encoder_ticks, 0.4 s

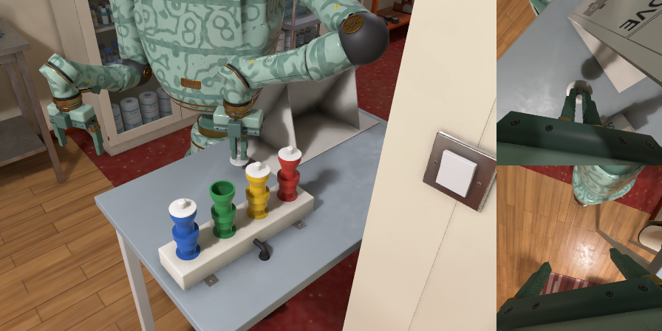R joints 2 -2 3 120 69 -160 67, 332 -250 34, 0 0 -100, 0 100 0, 110. L joints 86 43 -126 135 76 -80 133, 259 179 60, 0 0 -100, -15 99 0, 13. Torso joints 389. Base. Camera 1072 511 675, -75 -28 -60, -35 94 -1
2069,2021,2085,3416,2828,222,2805,110,3027,2538,618,3587,2913,1143,3564,13,389,0,0,2048

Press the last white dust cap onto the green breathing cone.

2069,2021,2085,3416,2828,222,2805,110,3054,2545,624,3597,2946,1139,3545,7,389,0,0,2048
